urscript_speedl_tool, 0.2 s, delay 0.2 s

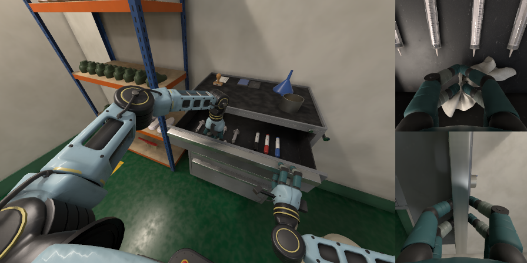R 306 414 252, 41 -1 91, -1 -100 -1, 7, tips 19 -7 130, 19 17 130, -19 17 130, -19 -7 130. L 79 478 468, 0 100 0, 91 0 -41, 0, tips 19 3 132, 19 -7 133, -19 -9 125, -19 10 126. Camera 511, 0 67 74, 100 0 0

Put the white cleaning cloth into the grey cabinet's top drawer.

speedl(in_tool([0.000, 0.000, 0.000, 0.00, 0.00, 0.00]), a=5) # right
rq_move(255) # right
set_thumb([0.000, 0.000, 0.000]) # right
set_index([0.000, 0.000, 0.000]) # right
set_middle([0.000, 0.000, 0.000]) # right
set_ring([0.000, 0.000, 0.000]) # right
speedl(in_tool([0.000, 0.000, 0.000, 0.00, 0.00, 0.00]), a=5) # left
rq_move(76) # left
set_thumb([0.000, 0.038, -0.007]) # left
set_index([0.000, -0.036, -0.004]) # left
set_middle([0.000, -0.017, -0.003]) # left
set_ring([0.000, 0.017, 0.000]) # left
